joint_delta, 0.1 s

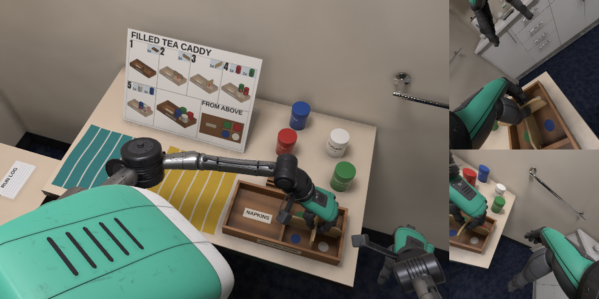R joints 15 130 -19 131 87 -28 47, 429 -343 196, 0 0 -100, 100 0 0, 96, tips 15 -12 123, 21 106 124, 4 106 125, -13 107 122, -28 104 102. L joints 77 8 -79 82 74 -57 -6, 466 -173 91, -1 -2 -100, -24 97 -1, 1, tips 15 -37 124, 23 -53 125, 6 -53 125, -10 -43 57, -22 -41 52. Torso joints 245. Base. Camera -27 -194 1072, 49 29 -82, 51 -86 0

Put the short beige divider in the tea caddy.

L498500499502498501502499t501494498i499504499m500503498r500501501l500500500
